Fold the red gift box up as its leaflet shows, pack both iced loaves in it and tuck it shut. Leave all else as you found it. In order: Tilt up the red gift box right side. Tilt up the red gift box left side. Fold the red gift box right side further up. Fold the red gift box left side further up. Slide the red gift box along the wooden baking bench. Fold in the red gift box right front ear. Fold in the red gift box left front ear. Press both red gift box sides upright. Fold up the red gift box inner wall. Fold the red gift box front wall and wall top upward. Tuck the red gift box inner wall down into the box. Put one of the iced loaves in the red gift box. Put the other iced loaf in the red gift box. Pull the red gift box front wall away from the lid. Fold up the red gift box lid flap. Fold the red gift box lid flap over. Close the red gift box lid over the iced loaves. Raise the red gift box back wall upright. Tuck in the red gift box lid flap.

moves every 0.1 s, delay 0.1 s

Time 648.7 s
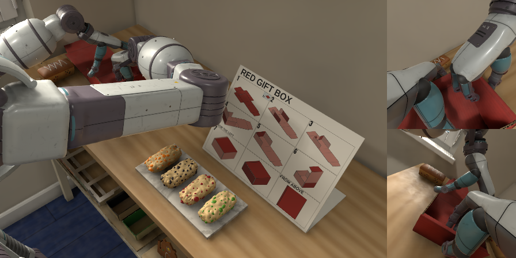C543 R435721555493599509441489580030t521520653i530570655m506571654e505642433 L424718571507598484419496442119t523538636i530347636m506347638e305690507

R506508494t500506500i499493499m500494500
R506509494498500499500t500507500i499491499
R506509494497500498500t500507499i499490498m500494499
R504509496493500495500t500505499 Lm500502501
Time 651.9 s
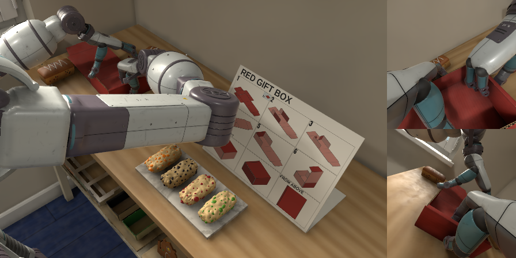C543 R440724549487598517442479578012t522532651i528564654m507564653e510647422 L425718570507598484419496442119t523539636i531348637m506347638e305691506

Rt501526493i500475490m500485495
hold
Rt501525493i500480491m499490497
Rt501527492m499492496
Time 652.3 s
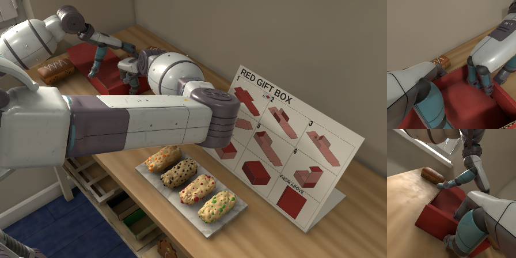C543 R440723549486597518442477578004t522533652i530557653m508558653e511647421 L425718570507598484419496442119t523538636i530347637m506347638e305691506

R500500500499500499500i499482491
R499501501494500496500
R499502503489500492500 L499501501
R498503504487500490500t500526492m501491495 L499501501
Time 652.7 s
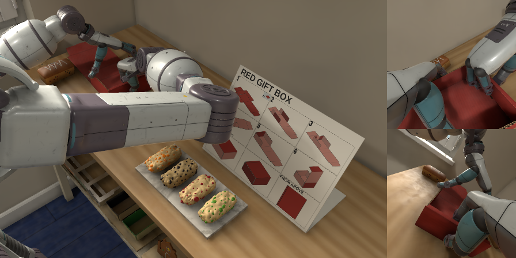C543 R440723549490599512441484579004t522534652i529558653m506558653e510646423 L425718569507598484419496442119t523538636i530347637m506347638e305691506

R498503504486500490500
R498503502487500490500
R498502502489500492500
R499502501493500495500
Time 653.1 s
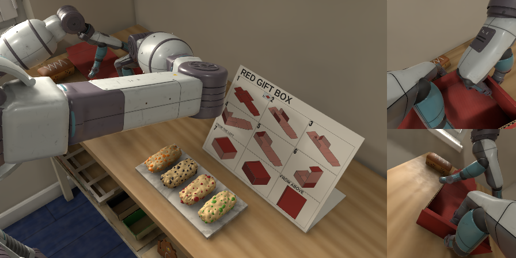C543 R440724549504600494440507580004t522533652i529556653m506557652e505638435 L425718570507598484419496442119t523538637i530347637m506347638e305691506

Rt500528491i499484492
hold
hold
R503500496502500501500t500519495i499490495m500495497e505498494
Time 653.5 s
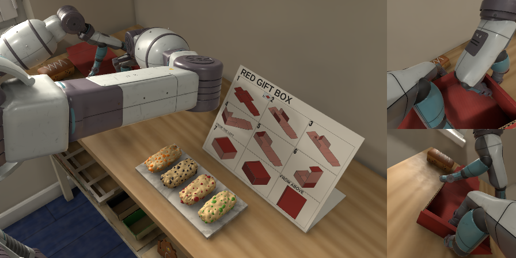C543 R440725549507599490441512580004t522533652i530556653m506557652e503636439 L425718570507598484419496442119t523538637i530347637m506347638e305691506

R505500493503500502500t500505499i499498499m500499499
R506500493504500503500t500499500i499500500m500501500
R504501494505500504500i499500500
R503500496505500504500t500499500i500499500
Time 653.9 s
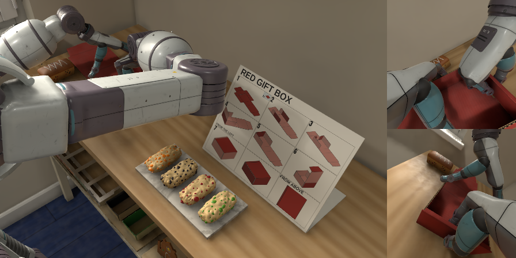C543 R441724548504600495441506580007t522532652i530559654m506559653e505636435 L425718569507598484419496442119t523538637i530347637m506347638e305691506

R502500498504500504500t500498500i500499499m500499499
Rt500496500i500505500m500502499
R501501499501500501500t500495500i500510499m500511500
R501501499t500494500i500523498m500515500
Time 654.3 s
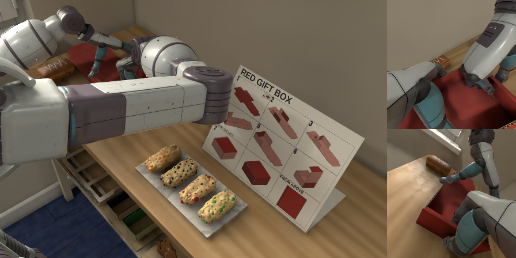C543 R441724547500600499441500580011t522529652i530560654m506561653e508639431 L425718569507598484419496442119t523538637i530347637m506347638e305691506

Rt500493501i500532496m500523501
Rt500492501i500524500m500519502
Rt500495500i500510502
R500498500t500499500i500499503
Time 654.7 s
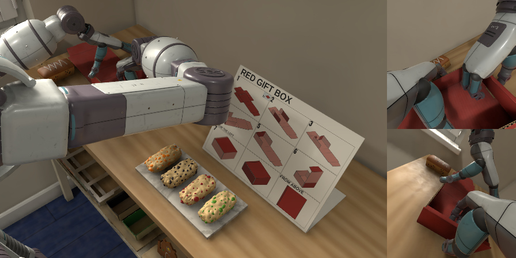C543 R442724547500600500441500580047t522521653i530591653m506586654e508639430 L425718570507598484419496442119t523538637i530347637m506347638e305691506

R502487497m500501500
R504473495t500502500
R504461494t499503500i500499500e513477493
R504460492t499503500e513476493
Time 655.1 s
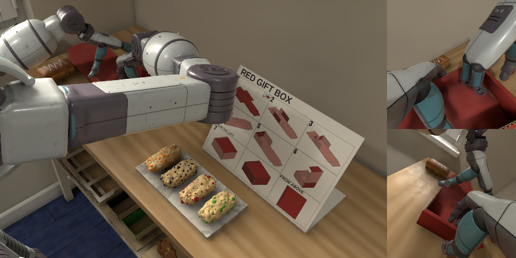C543 R443717546500600500441500580047t522521653i530589655m506588655e510636429 L425718570507598484419496442119t523538637i530347637m506347638e305691506

R506474486t500503500e514483487
R509490481t500503500
R507499486t500503500
R503499495t500503500
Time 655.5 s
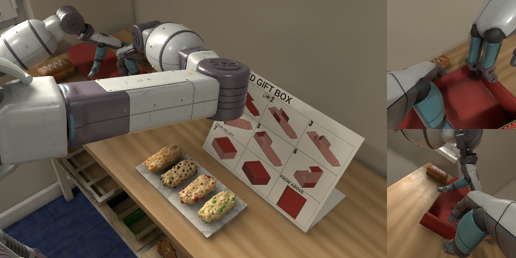C543 R445707539500600500441500580043t521525653i530589655m506588655e516629424 L425718570507598484419496442119t523538637i530347637m506347638e305691506

hold
hold
hold
hold
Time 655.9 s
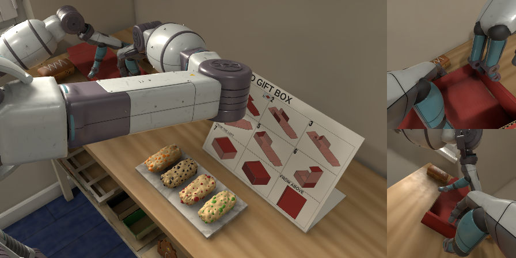C543 R445707539500600500440500580041t522527653i530589655m506588655e516629423 L425718570507598484419496442119t522538637i530347637m506347638e305691506

R502500500
hold
hold
R500501500
hold
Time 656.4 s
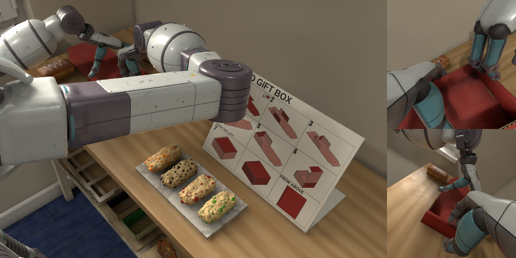C543 R446707539500600500440500580041t522527653i530589655m506588655e517629422 L425718570507598484419496442119t522538637i530347637m506347638e305691506

hold
R500504500
R500507501
R500508501
R500507501
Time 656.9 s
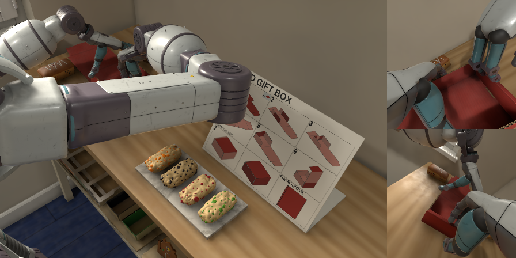C543 R446709539500600500440500580041t522527653i530589655m506588655e516630422 L425718570507598484419496442119t522538636i530347637m506347638e305691506

R500507500
R500509499
R501511499
R501512499
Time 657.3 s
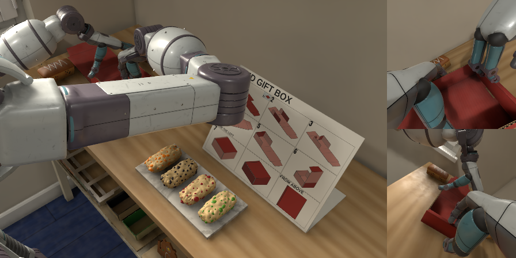C543 R446710539499600501441499580040t522527653i530587654m506588655e516631422 L425718570507598484419496442119t522538637i530347637m506347638e305691506

hold
Ri500502501m500501500
hold
Ri500503501
